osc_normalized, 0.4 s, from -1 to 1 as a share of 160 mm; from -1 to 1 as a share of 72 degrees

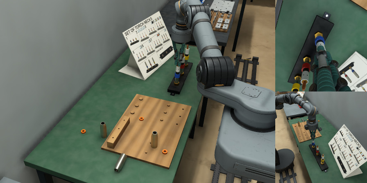R 429 -506 161, 0 0 -100, 37 93 0, 9. Base. Camera 168 782 892, 29 -76 -58, -93 -36 0

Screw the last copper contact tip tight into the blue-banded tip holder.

[-0.001, 0.000, -0.001, 0.001, -0.003, -0.447, 0.63, 0.000, 0.000, 0.000]
